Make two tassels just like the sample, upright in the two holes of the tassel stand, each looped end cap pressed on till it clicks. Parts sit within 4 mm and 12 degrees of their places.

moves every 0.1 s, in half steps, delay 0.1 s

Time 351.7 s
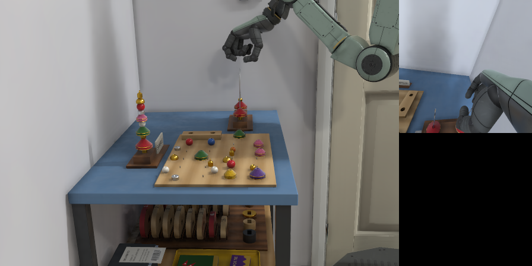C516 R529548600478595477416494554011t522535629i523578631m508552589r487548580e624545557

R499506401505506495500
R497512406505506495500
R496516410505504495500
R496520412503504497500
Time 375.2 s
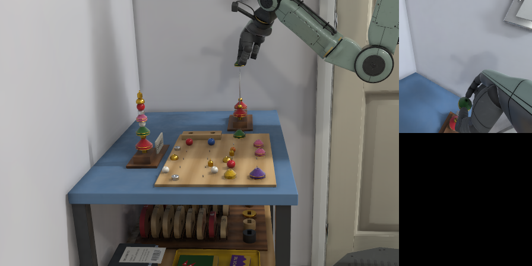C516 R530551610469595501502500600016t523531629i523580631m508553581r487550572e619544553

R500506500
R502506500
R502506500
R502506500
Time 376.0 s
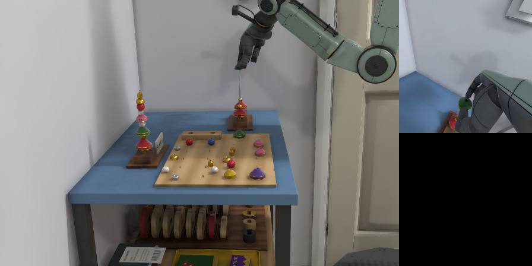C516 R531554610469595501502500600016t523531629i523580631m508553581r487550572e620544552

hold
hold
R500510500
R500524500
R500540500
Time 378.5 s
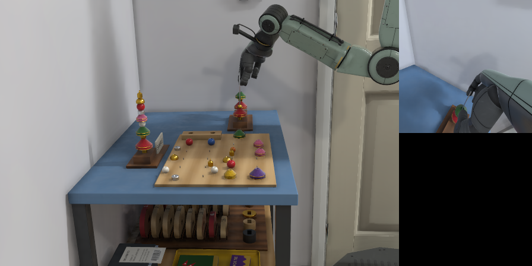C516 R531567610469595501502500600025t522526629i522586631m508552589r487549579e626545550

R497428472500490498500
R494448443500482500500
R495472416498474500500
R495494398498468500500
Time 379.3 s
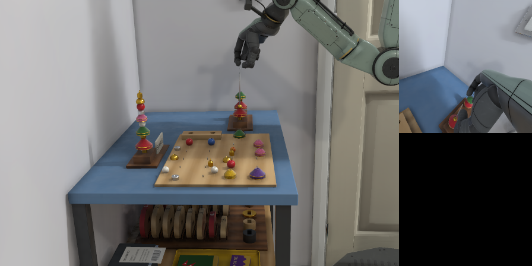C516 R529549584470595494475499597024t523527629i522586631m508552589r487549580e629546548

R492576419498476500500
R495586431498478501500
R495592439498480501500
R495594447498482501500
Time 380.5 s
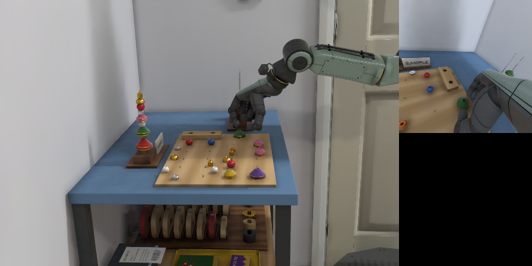C516 R527590553475595483445500583024t523527629i522586631m508552589r487549580e647545548

R493504504
R485510511
R485512509
R490514506
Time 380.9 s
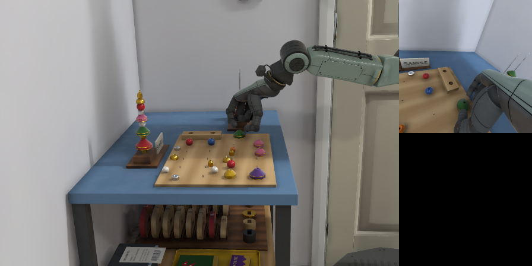C516 R525591554475595483445500583024t523527629i522587631m508552589r487549580e645545548

R497514503
R500514502
R500514500
R500512498
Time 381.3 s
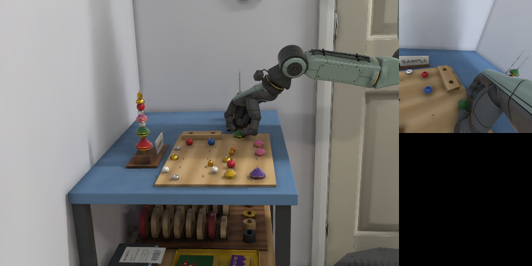C516 R524594554475595483445500583024t523527629i522586631m508552589r487549580e644545547

hold
R500502500
hold
Rt500503500i501496500
Rt500505500i501494500
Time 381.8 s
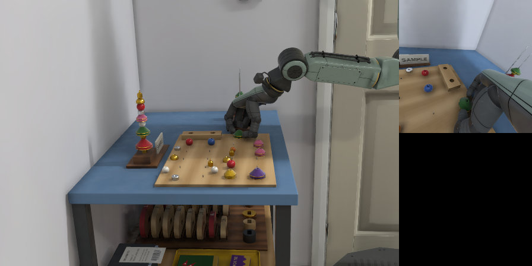C516 R524595554475595483445500583024t523527629i522586631m508552589r487549580e645545547

hold
Ri501494500
Rt500502500i501494500
Rt500498499i500498499
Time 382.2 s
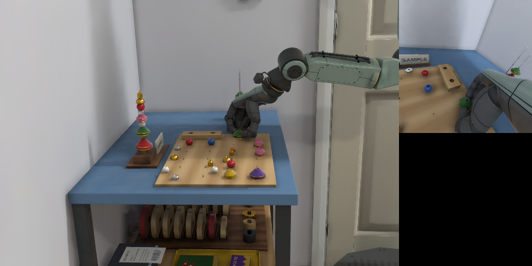C516 R524595554475595483445500583017t523531629i523581631m508552589r487549580e645545547

Rt500501499i500498498m500500498r500500498
Rt500503498i500497497m500500496r500500496
hold
Rt500505499i501495499m500500496r500500497
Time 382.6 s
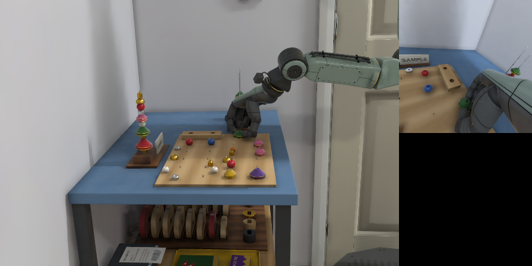C516 R524595554475595483445500583017t522530629i523579630m508552587r487549578e645545547

R500496500m500500496r500500497
R500490498m500500496r500500497
R500480498t500504498m500500496r500500497
R500468500m500500496r500501497
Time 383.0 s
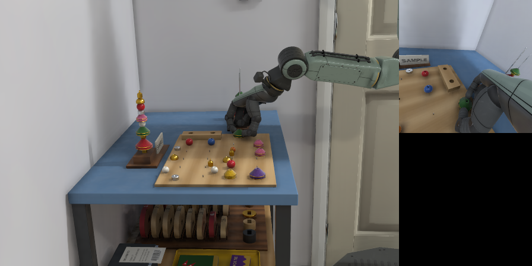C516 R524595554475595483445500583016t522531629i523579631m508553582r487549574e645545547

R500462500
R500464500m500501497r500501497
R500474500
Rm500501498r500501498
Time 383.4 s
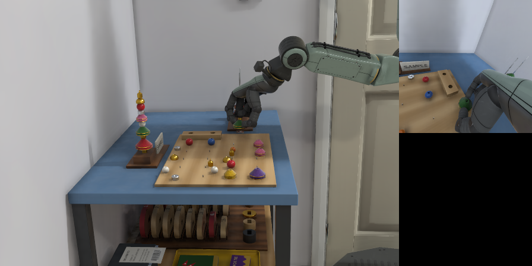C516 R524587554474595483445500583016t522531629i523579631m508553578r487550570e644545547

hold
hold
R500484506500498500500
R502466515500496500500
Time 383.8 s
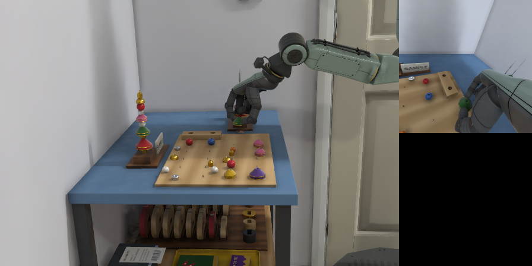C516 R524585554475595483445500583017t522531629i523579631m508554576r487551568e644545547

R506442526500494500500
R506422534500490500500
R507410539500490500500
R509404544500490500500
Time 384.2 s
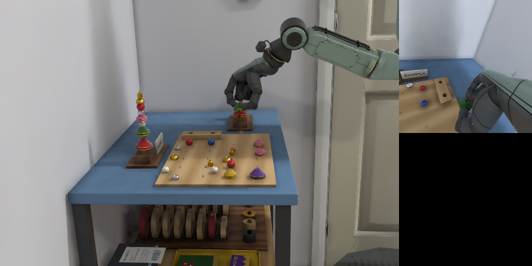C516 R525573559475595482441500580017t522531629i523579631m508554576r487551568e643546547

R510406548500488500500
R509414554500486500500
R512444565500484498500
R514472574500482498500
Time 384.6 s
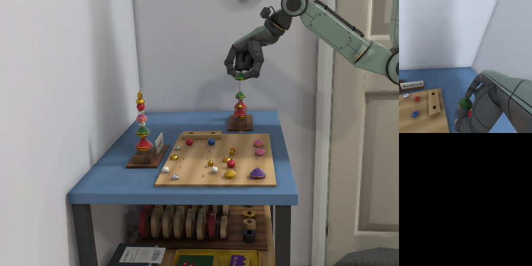C516 R527553570476595479433499575017t522531629i523579631m508554576r487551568e635546547

R514488567500486500500
R510496556500490500500
R508500541
R506502533
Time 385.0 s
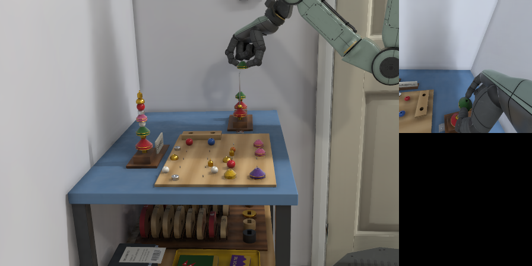C516 R530549584479595476425500567017t522531629i523579631m508554576r487551568e629546550

R505502520502500499500
hold
hold
hold
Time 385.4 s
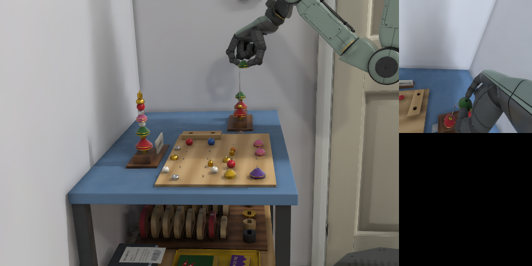C516 R531549589480595477425500566017t522531629i523579631m508554576r487551568e628545551

hold
R495502495
R488504489
R487504486
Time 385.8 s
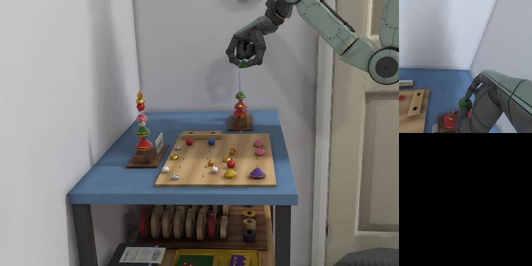C516 R531549588480595477425500566017t522531629i523579631m508554576r487551568e628545551

R488502489
R490502489500500502500
R492504492
R495504495
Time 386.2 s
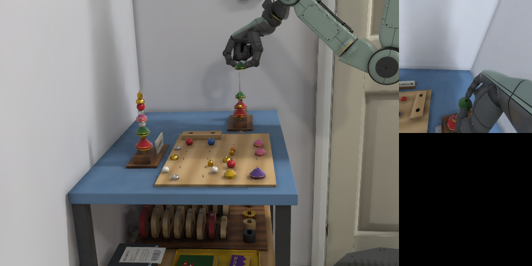C516 R528550586480595477425500566017t522531629i523579631m508554576r487551568e628545550

R497504495
R499504498
R498504500
R500504500
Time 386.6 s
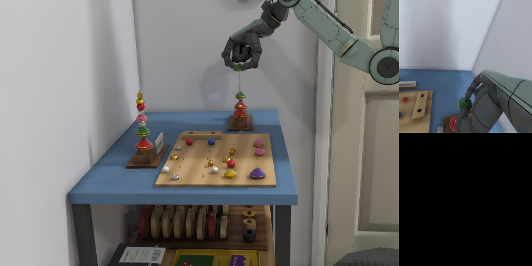C516 R527551585479595477425500566017t522531629i523579631m508554576r487551568e628545550

R500504500
R500506500
R500506502
R500506502
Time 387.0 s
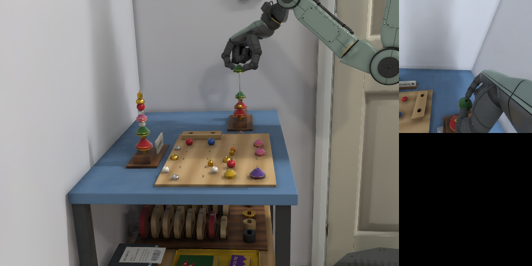C516 R527552585479595477425500566017t522531629i523579631m508554576r487551568e629546550

R500506500t501504498r499501499
R500508500
R502508500
hold
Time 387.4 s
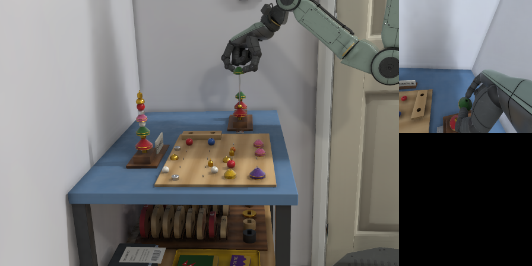C516 R527553585479595477425500566017t523531629i523579631m508554576r486552568e630546549

hold
hold
R500510500
R500524500
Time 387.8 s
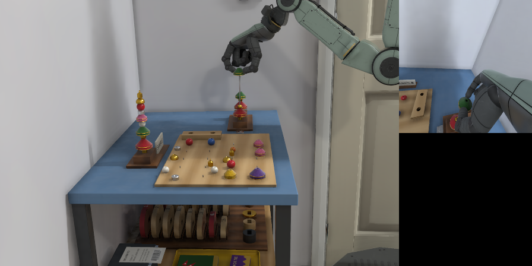C516 R527554585479595477425500566017t523531629i523579631m508554576r486552567e630546549

R499540498
R499550498
R500558500
R501560502
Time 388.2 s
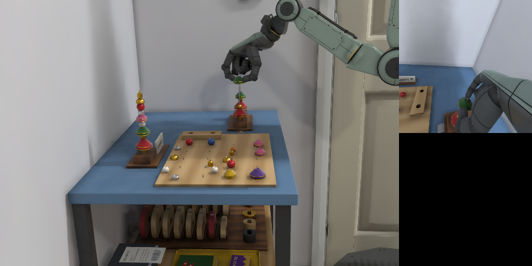C516 R527562585480595477425500566017t523531629i523579631m508554576r486552567e634546547

R502556500
R502550499t500503498i500496498
R500534500t500501500i500499500
R500520500t500499500i500501500
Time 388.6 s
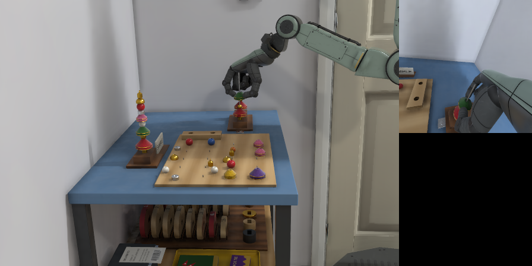C516 R527575585480595477425500566017t523531629i523579631m508554576r486552567e638546545

R500510500
Rt500498500i500501500
Rt500496500i500505500m500499506r500498505
R500500500t499495500i499506499m500498509r500499506
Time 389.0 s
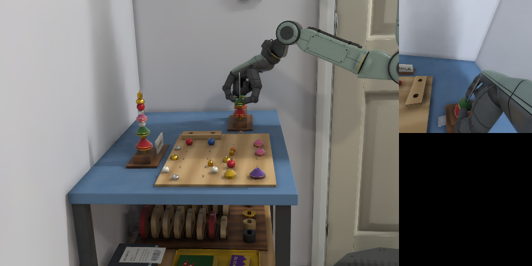C516 R527578585479595477425500566018t523530629i523580631m508554576r486552567e639546545

Rt499497499m500498509r501499506
Rm500500507r501499506
R500498500m500501505r500499505
R500484500r500498505
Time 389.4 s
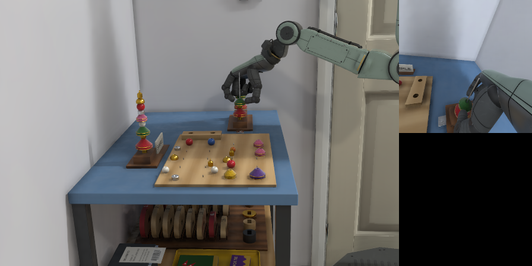C516 R527578585479595477425500566024t522526629i522586630m508552586r487550575e639546545

R500466500r500499503
R500446500
R500428500
R500418500
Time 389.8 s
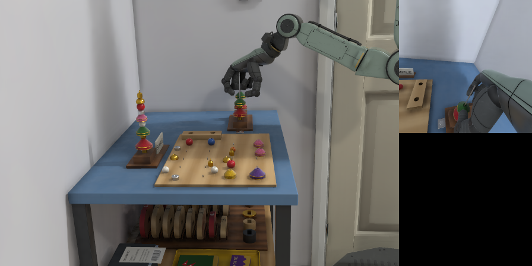C516 R527571585479595477425499566025t522526628i522586630m508553589r487548579e638546546

R497416497
R488426481500498498500
R477446461503498497500t500501500i500498500
R466482438505496495500t500505500i501495500
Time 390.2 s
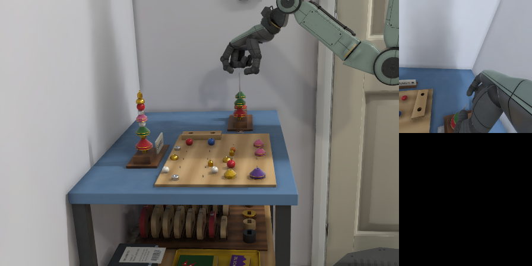C516 R526553583479595478425499566025t522526628i522586630m508553589r487549580e630546549

R459516419507496496500
R454530412507496496500t500504500i501495500
R452532411507494498500t500502500i500496500
R450532413507494498500t500502500
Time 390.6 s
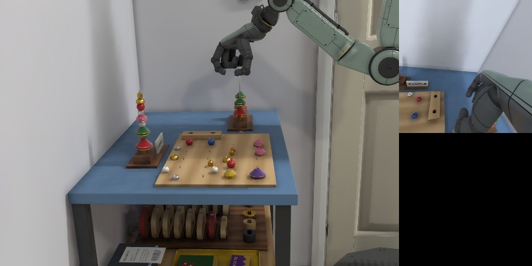C516 R519553569482597482424498564018t522530628i523582630m508553589r487549580e625545548

R450532415505496497500t500502500
R454530414505496497500
R458528415507494498500i500497499r500500499
R456530414507494498500i500499500r500500501
